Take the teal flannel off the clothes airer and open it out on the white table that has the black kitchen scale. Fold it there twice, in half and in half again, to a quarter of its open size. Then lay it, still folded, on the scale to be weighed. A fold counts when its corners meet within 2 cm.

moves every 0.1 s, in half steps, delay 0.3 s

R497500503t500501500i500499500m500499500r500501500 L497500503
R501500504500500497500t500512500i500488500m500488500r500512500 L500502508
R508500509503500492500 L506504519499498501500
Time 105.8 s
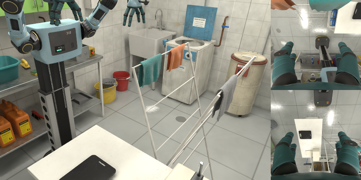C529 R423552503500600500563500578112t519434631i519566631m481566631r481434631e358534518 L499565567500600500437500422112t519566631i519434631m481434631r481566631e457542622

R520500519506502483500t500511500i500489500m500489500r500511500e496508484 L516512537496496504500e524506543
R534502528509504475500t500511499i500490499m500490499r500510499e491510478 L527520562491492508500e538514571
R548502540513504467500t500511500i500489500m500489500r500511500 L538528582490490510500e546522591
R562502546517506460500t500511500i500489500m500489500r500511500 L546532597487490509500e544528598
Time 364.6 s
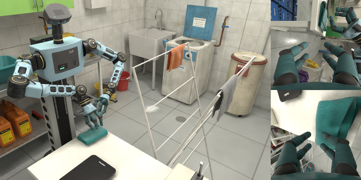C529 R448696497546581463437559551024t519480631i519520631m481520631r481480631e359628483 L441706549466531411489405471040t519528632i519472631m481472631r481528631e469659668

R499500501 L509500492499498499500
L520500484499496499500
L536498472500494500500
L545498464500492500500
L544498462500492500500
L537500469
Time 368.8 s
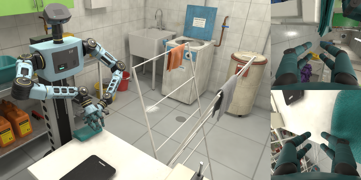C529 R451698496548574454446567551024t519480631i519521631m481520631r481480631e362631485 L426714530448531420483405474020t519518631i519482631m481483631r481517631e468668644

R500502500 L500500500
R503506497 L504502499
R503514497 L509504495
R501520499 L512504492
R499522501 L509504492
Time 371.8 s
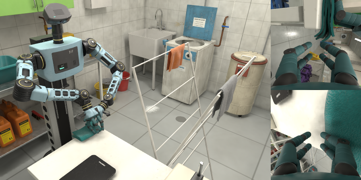C529 R449705498543580459442560555023t519480631i519519630m481520631r481480631e364633485 L428716528448531420483405474020t519518631i519482631m481483631r481517631e468669642

R499500501504500504500m500501500
hold
Ri500502501
hold
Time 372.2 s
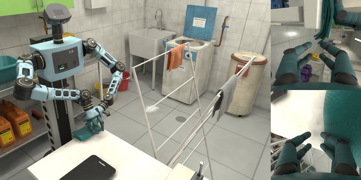C529 R449706498538585464439553559023t519480631i519519631m481520632r481480631e364632485 L428716528448531420483405474020t519518631i519482631m481483631r481517631e468669642

hold
R499494501i500501500 L498498504
R499488501 L497496506
R499476501499500499500 L495492513
R497466503t500495500i500506500m500506500r500495500 L496488520
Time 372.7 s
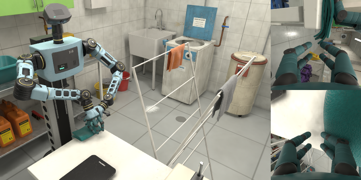C529 R449706498538586465438552559024t519480631i519520632m481520631r481480631e364632485 L428716528448531420483405474020t519518631i519482631m481483631r481517631e468669642

R494458505496500496500t500483500i500517500m500517500r500483500 L505486528500498500500
R485456511495500494500t500481500i500519500m500519500r500481500 L513488534
R470458517490500490500 L521490538500496500500
R455460525486498485500 L524492541
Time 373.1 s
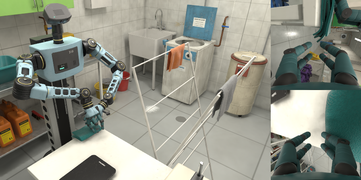C529 R449701498539585464439553559035t519474632i519526632m481526632r481475631e363630485 L428714531449531420483405474020t519518631i519482631m481483631r481517631e469668645

R444462530482498481500 L528490542500496500500
R436466534481496479500 L528492542
R433470537480496478500e463498493 L521494535
R433476537480496478500 L515496525
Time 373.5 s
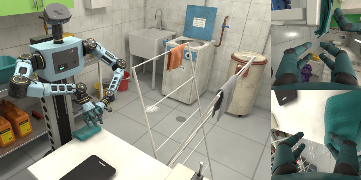C529 R443695502545579459442561554063t519461632i519540632m481540632r481461631e358628483 L432713537450531419484405473020t519518631i519482631m481483631r481517631e470666652

R435494536480498481500
R439514534481500482500 L503498506
R444532533482500481500
R449544533482500481500
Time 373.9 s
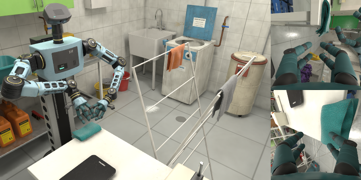C529 R434690507554569452449572546064t519460631i519540631m481540631r481460631e353628482 L435712542451531419484405473020t519518631i519482631m481483631r481517631e469664656

R458548528485500484500
R468550524488500487500
R481554515492500491500e509550513
R490560507495500494500e499552514
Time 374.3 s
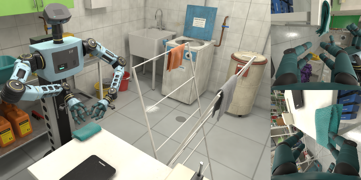C529 R425695512561558446457582538064t519460631i519540631m481540631r481460631e351634483 L436712542451531419484405473020t519518631i519482631m481483631r481517631e469664657

R497560500496500496500
R503556497
R510542490497500497500
R517528487
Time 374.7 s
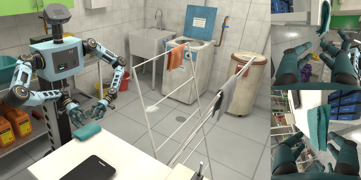C529 R422705514564551443462586534064t519460631i519540631m481540631r481460631e353644485 L436712542451531419484405473020t519518631i519482631m481483631r481517631e469664657

R523514481
R526506478
R528500477
R528498477
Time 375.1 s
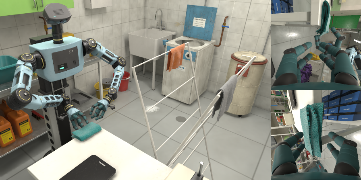C529 R424711512565550442463587533064t519460631i519540631m481540631r481460631e354647486 L436712542451531419484405473020t519518631i519482631m481483631r481517631e469664657

R523498481
R516500488
R509498495
hold
